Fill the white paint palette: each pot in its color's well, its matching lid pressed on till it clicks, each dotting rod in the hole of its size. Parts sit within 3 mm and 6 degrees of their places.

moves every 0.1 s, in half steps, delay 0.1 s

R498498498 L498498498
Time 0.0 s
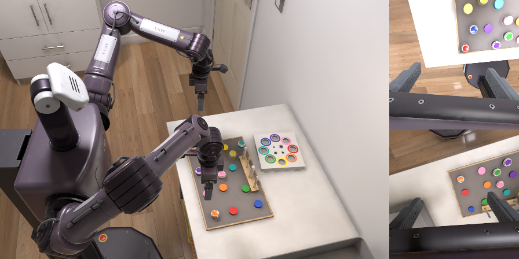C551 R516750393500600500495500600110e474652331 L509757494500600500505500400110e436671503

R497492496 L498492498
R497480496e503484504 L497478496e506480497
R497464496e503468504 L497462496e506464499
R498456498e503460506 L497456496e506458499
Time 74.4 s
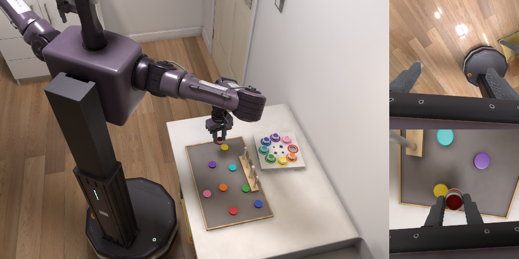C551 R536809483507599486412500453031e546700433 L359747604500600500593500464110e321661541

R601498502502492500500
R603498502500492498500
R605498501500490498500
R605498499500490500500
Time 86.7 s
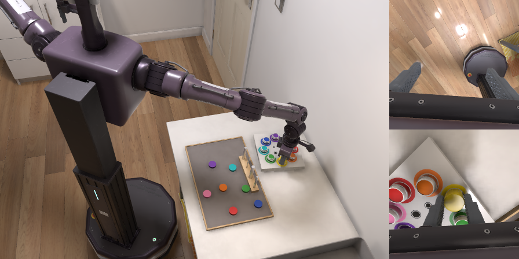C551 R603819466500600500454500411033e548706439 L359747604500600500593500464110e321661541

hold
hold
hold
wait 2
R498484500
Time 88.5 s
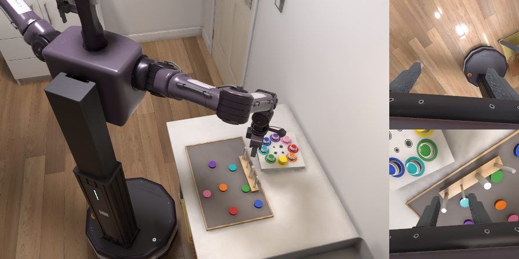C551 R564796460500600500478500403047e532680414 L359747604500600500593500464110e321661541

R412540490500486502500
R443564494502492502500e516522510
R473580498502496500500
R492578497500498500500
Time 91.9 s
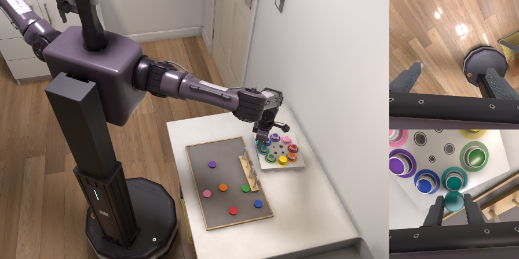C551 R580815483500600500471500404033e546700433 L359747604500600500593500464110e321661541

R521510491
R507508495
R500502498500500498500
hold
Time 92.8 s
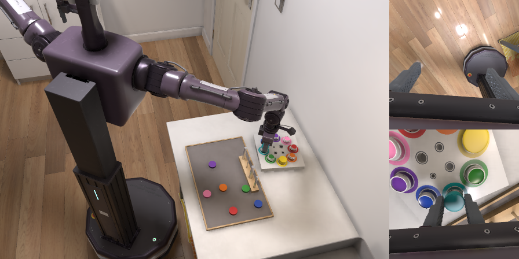C551 R585817481500600500470500405033e547701435 L359747604500600500593500464110e321661541

R496506499
R498508498
R498506498
R498506498
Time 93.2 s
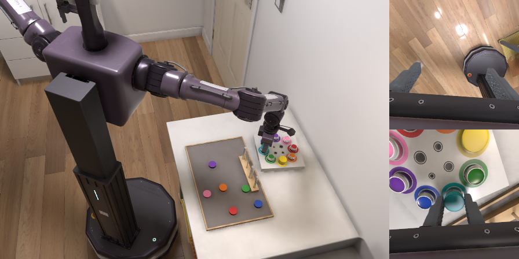C551 R584818481500600500470500405033e547702435 L359747604500600500593500464110e321661541

R497506496
R496508499
R496508499
hold
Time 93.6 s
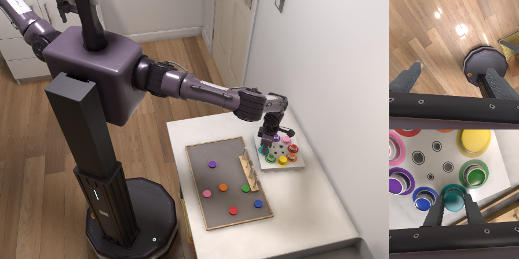C551 R584819481500600500470500405033e547702436 L359747604500600500593500464110e321661541

R498504498500500500514
R498500498500500500508
R498496498
hold
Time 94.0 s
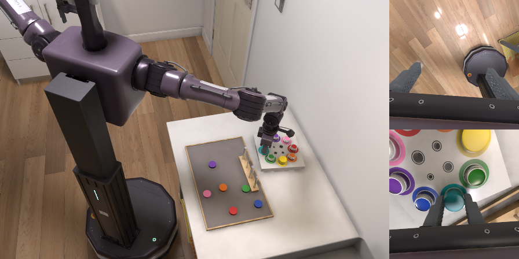C551 R584820481500600500470500405035e547703436 L359747604500600500593500464110e321661541

hold
R498496500
hold
hold
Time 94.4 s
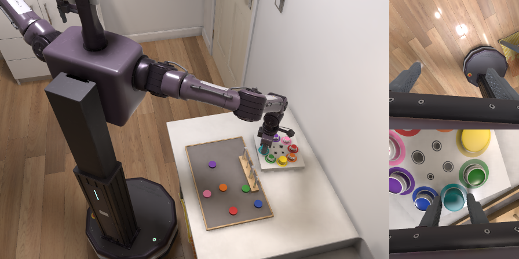C551 R584819481500600500470500405041e547702436 L359747604500600500593500464110e321661541

hold
R496486501
R486474504
R464478515
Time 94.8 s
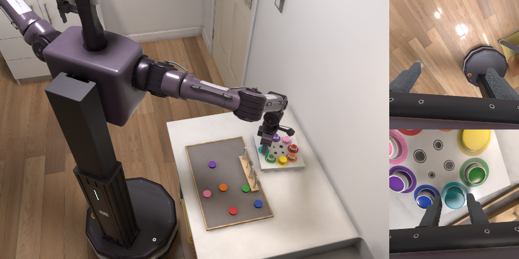C551 R584817482500600500470500405041e547702435 L359747604500600500593500464110e321661541

R437486529500500500506
R420494531
R409500527
R401502516
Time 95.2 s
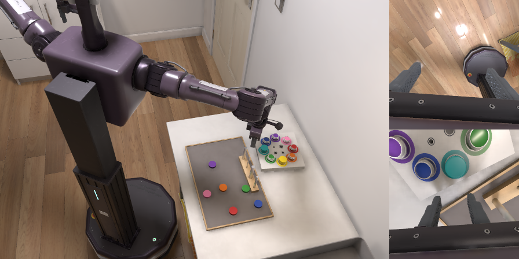C551 R569815487501600500470500405047e546700433 L359747604500600500593500464110e321661541

R400502504
R401502484
R406502465e490488473
R412504448e485484468
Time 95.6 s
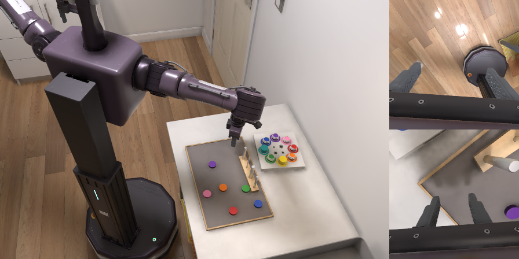C551 R548816487501600500470500405047e545698431 L359747604500600500593500464110e321661541

R421504438e483478468
R433506427
R445506423
R458506431
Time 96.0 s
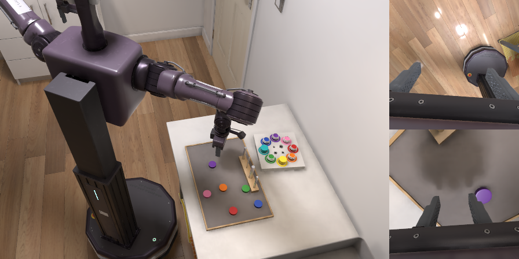C551 R532817473501600500470500405047e541693423 L359747604500600500593500464110e321661541

R470510444
R481514464
R489514481
R497508490
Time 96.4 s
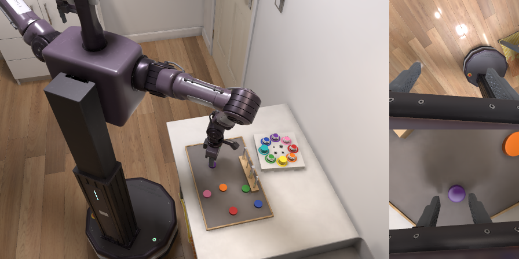C551 R526820462500600500470500405047e539688420 L359747604500600500593500464110e321661541

R499502496
hold
hold
R498518498
R496534499500500500476
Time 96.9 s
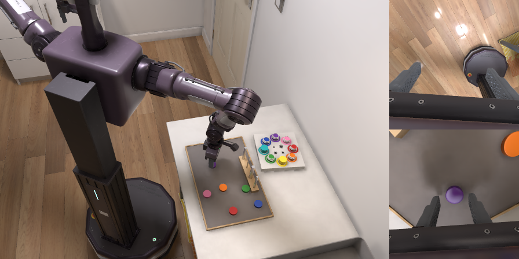C551 R526820462500600500470500405047e539688421 L359747604500600500593500464110e321661541

R498530500
R500518500
hold
hold
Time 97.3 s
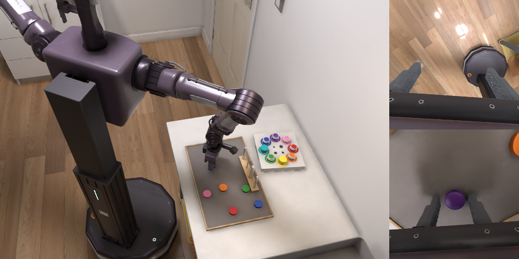C551 R525826462500600500470500405041e542692424 L359747604500600500593500464110e321661541

R498500498
hold
hold
hold
hold
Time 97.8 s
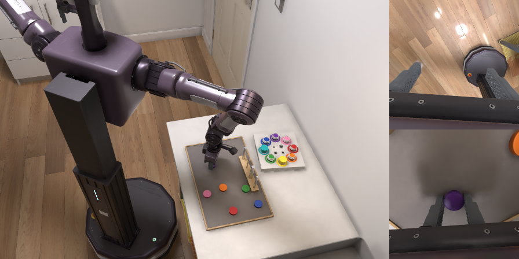C551 R525827462500600500470500405033e542693424 L359747604500600500593500464110e321661541

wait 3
R506490503
R515478508
R535476519
R557480534
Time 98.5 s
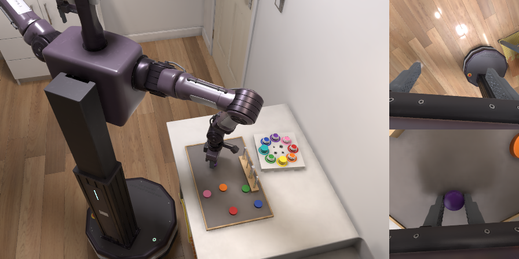C551 R527824463500600500470500405033e541691423 L359747604500600500593500464110e321661541

R572482551
R577484562
R578484568
R579484572
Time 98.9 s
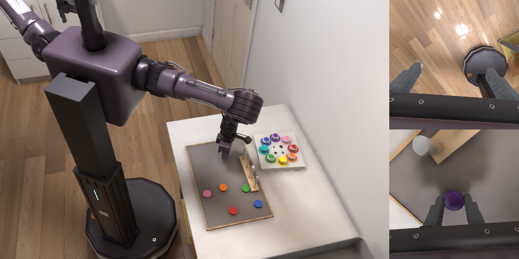C551 R542820473500600500470500405033e542693425 L359747604500600500593500464110e321661541

R576486570
R576488564
R579488560
R585488557
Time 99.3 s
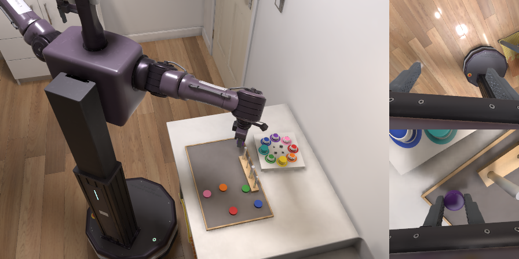C551 R559818489500600500470500405033e546700433 L359747604500600500593500464110e321661541

R591488548
R598484537
R598484523e510520555
R592488511e508516557
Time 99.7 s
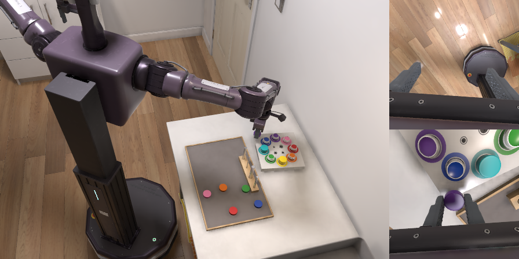C551 R580815500500600500470500405033e549707444 L359747604500600500593500464110e321661541

R579492501
R562500493
R537508493
R516514496
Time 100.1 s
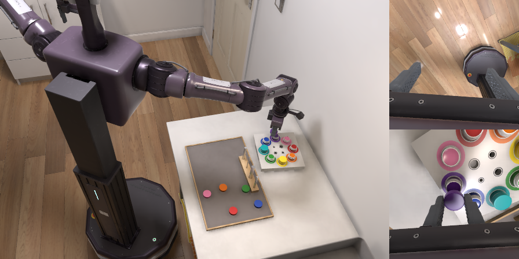C551 R598814501500600500470500405033e550710454 L359747604500600500593500464110e321661541

R503510495
hold
hold
hold
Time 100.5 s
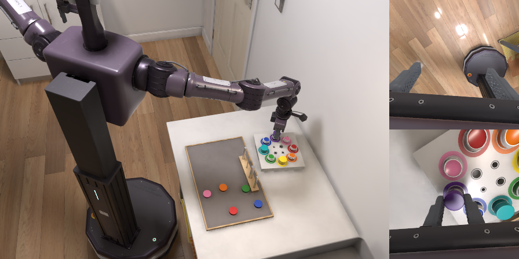C551 R600816500500600500470500405033e550712457 L359747604500600500593500464110e321661541

hold
hold
R496496499
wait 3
R496500499
R495502497
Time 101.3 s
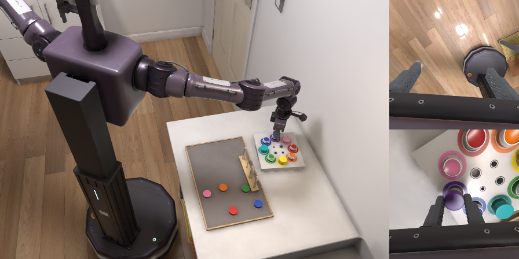C551 R600816500500600500470500405033e550711456 L359747604500600500593500464110e321661541

R495504497
R497506496
R498508498
R498508498
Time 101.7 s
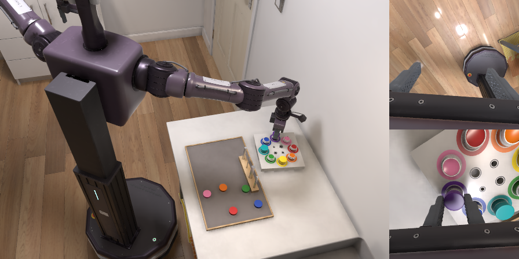C551 R599817500500600500470500405033e550712456 L359747604500600500593500464110e321661541

R498506498
R498506498
R497506496
R495506497
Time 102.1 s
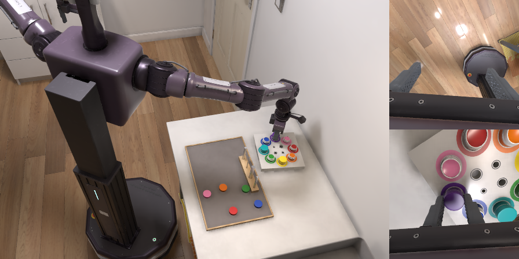C551 R599819500500600500470500405033e550713457 L359747604500600500593500464110e321661541

R497506496
R497508496
R497506496500500502514
R497502496500500500508
